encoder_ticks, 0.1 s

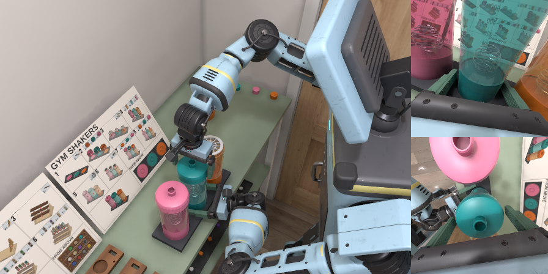R joints 120 10 -118 86 -65 69 171, 464 -24 205, 1 0 -100, 97 -25 1, 110. L joints 62 9 -108 94 -27 -89 -72, 459 -24 33, 97 -7 -22, -7 -100 0, 96. Torso joints 514. Base. Camera 281 651 1106, 14 -66 -74, -98 -20 0
3419,2158,706,3028,1307,2834,3991,110,2749,2153,815,3115,1742,1033,1231,96,514,0,0,2048

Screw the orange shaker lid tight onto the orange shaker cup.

3419,2158,706,3028,1307,2834,3991,110,2748,2153,815,3117,1742,1032,1230,96,514,0,0,2048
